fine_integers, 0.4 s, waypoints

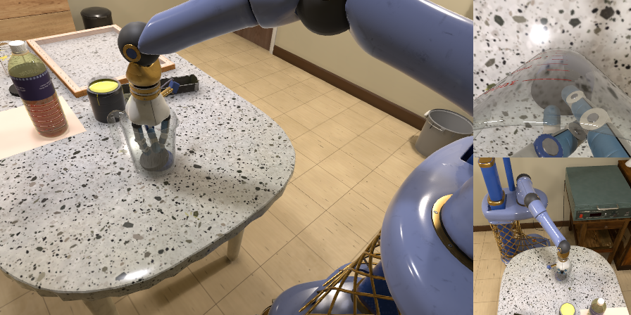R 279 -602 61, -2 -9 -100, 18 98 -9, 30, tips 0 33 130, 13 13 156, -15 8 155. Camera 508 -92 530, -53 -51 -68, -75 66 9
27890,-60151,6134,-2787,-31147,1419,2976,0,3337,13018,1292,1261,15554,-1503,841,15518

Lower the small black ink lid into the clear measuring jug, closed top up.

28152,-60269,6205,-2850,-31353,1437,2974,0,3341,13015,1329,1273,15563,-1467,796,15551
